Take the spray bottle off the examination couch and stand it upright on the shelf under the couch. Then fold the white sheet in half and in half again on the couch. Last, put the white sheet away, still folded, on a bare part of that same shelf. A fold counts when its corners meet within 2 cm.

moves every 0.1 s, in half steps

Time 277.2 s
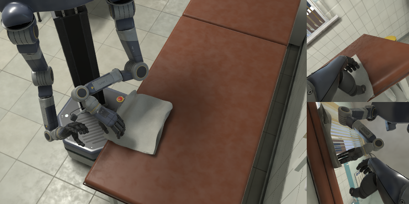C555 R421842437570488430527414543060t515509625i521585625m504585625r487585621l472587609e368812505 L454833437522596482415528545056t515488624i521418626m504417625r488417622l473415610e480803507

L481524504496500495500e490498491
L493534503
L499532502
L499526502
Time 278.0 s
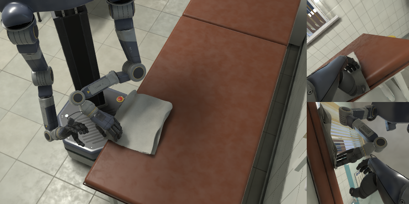C555 R420842437570488430527414543060t515509625i521585625m504585625r487585621l472587609e368812505 L451840438525595480416531545056t515488624i521418626m504417625r488417622l473415610e478803507

L507456500502500504500
L513448499504502508500
L529448496507504512500
L545452494507508512500e536496507
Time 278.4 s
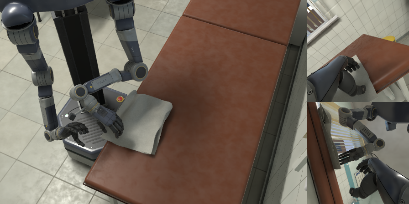C555 R420842437570488430527414543060t515509625i521585625m504585625r487585621l472587609e368812505 L454830437519597483415525547056t515489624i521418626m504417625r488417622l473415610e481803507

L534470496504506508500
hold
hold
hold
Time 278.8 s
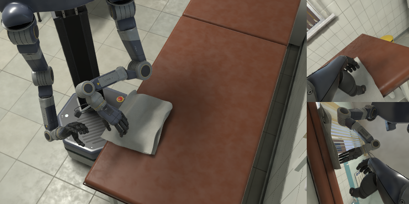C555 R421842437570488430527414543060t515509625i521585625m504585625r487585621l472587609e368812506 L459826436515598485416521549056t515489624i521418626m504417625r488417622l473415610e485802507

hold
hold
R502498501
hold
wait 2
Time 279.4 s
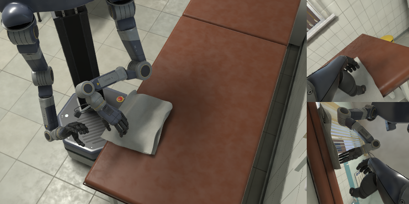C555 R421842437570488430527414543060t515509625i521585625m504585625r487585621l472587609e368812506 L459826436515598485416521549056t515489624i521418626m504417625r488417622l473415610e485802507

L520502531500502500500
L540504558500504500500
L543506568500504500500
L540510563499506497500
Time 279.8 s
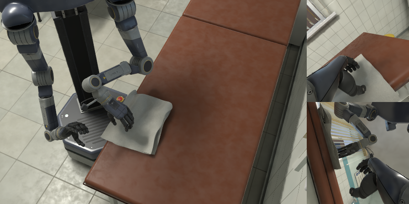C555 R421842437570488430527414543060t515509625i521585625m504585625r487585621l472587609e368812506 L465827446515598485417521551056t515489624i521418626m504417625r488417622l473415610e486807522

L530514552e470524605
R500500500 L519512537497502498500e481510574
L513514531498502496500
L513516531498502496500
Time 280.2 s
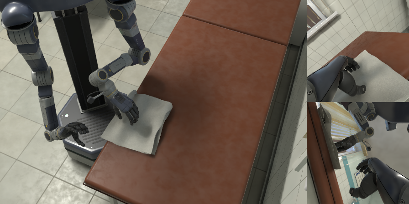C555 R421842437570488430527414543060t515509625i521585625m504585625r487585621l472587609e368812505 L470830455516597482419523554056t515489624i521418626m504417625r488417622l473415610e485810539

L511522529499502497500
L507530519
L502532508
L501528503
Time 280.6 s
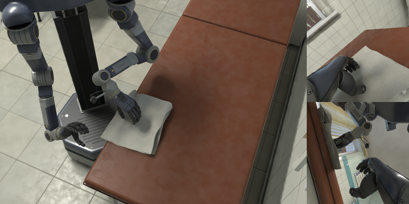C555 R421842437570488430527414543060t515509625i521585625m504585625r487585621l472587609e368812505 L472836459517597482420524554056t515489624i521418626m504417625r488417622l473415610e494807539

L499520502
L499510502
L501502506
L505500511
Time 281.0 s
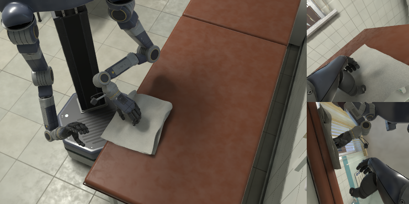C555 R421842437570488430527414543060t515509625i521585625m504585625r487585621l472587609e368812505 L472838459517597482420524554056t515488624i521418626m504417625r488417622l473415610e495806540

L507500514
L510500517
L510500517
L509500516t498501500
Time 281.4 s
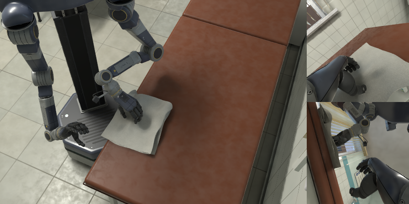C555 R421842437570488430527414543060t515509625i521585625m504585625r487585621l472587609e368812505 L474839462517597482420524554056t516488624i521418626m504417625r488417622l473415610e500804540

L505500513
hold
Lt497501500
hold
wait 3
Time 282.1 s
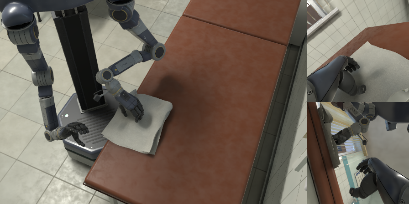C555 R421842437570488430527414543060t515509625i521585625m504585625r487585621l472587609e368812505 L475839464517597482420524554056t515488624i521418626m504417625r488417622l473415610e502803541

L501476498
L506454492
L517448468501500503500t500501500
L532454442t501500500
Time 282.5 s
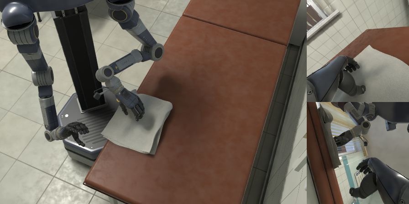C555 R421842437570488430527414543060t515509625i521585625m504585625r487585621l472587609e368812505 L477831460516597483419523554056t514489624i521418626m504417625r488417622l473415610e499805540

L538464429501498503500e464514468
L540474426503498502500e490500447
L542486420e516486434
L543498415499498502500e530478431
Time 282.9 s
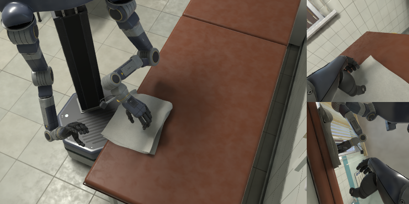C555 R421842437570488430527414543060t515509625i521585625m504585625r487585621l472587609e368812505 L485825444515598486418520554056t514489624i521418626m504417625r488417622l473415610e496805529

L544504414498498503500e531472432
L544504414499500504500e528468434
L540510419501500503500e520468441
L539518428499498502500e514472451
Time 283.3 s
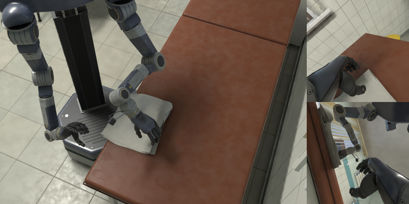C555 R421842437570488430528414543060t515509625i521585625m504585625r487585621l472587609e368812506 L495827425512598487417517553056t514489624i521418626m504417625r488417622l473415610e501799515

L532528449e507482471
L523536472
L518534488
L511528495
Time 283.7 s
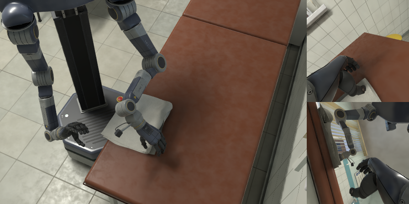C555 R421842437570488430527414543060t515509625i521585625m504585625r487585621l472587609e368812505 L500835417512598487417517553056t514489624i521418626m504417625r488417622l473415610e502797511

L508522498
L507520500
L510512499
L513504502
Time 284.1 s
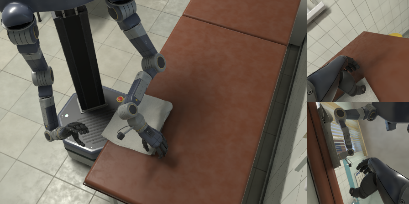C555 R421842437570488430527414543060t515509625i521585625m504585625r487585621l472587609e368812505 L502839417512598486417517553056t515489624i521418626m504417625r488417622l473415610e501797512

L514498500
L512498501
L507498500
hold
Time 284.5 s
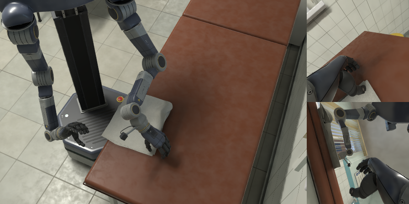C555 R421842437570488430527414543060t515509625i521585625m504585625r487585621l472587609e368812505 L505839416512598486417517553056t515489624i521418626m504417625r488417622l473415610e502797513

hold
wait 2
L499500502
L499502502
L502502501
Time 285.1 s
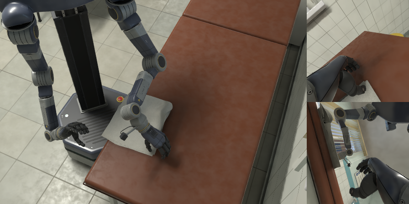C555 R421842437570488430527414543060t515509625i521585625m504585625r487585621l472587609e368812505 L505839416512598486417517553056t515489624i521418626m504417625r488417622l473415610e502797513

L504500501
L507500500
L509500501
L509500501t500499500
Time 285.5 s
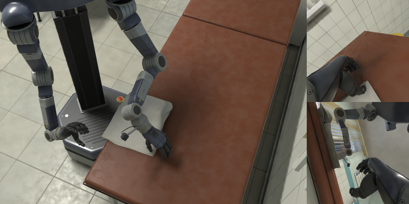C555 R421842437570488430527414543060t515509625i521585625m504585625r487585621l472587609e368812505 L506839416512598486417517553057t515490624i521418626m504417625r488417622l473415610e502797513

L506500502
Lt500498500
L502500501
hold
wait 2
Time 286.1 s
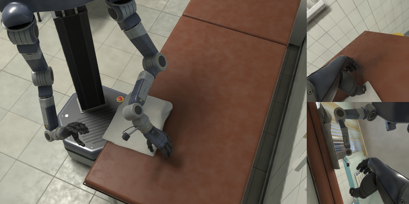C555 R421842437570488430527414543060t515509625i521585625m504585625r487585621l472587609e368812505 L507839416512598486417517553057t515490624i521418626m504417625r488417622l473415610e503797513

L499494502t500498500
L499486502t500497500
L500478500t500499500
L499474502
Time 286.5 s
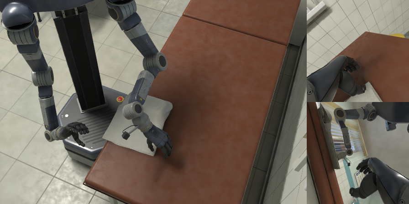C555 R421842437570488430527414543060t515509625i521585625m504585625r487585621l472587609e368812505 L507836416512598486417517553055t515488624i521418626m504417625r488417622l473415610e503797513

L499470502t500501500e512490493
L497466505
L477468528
L455472552
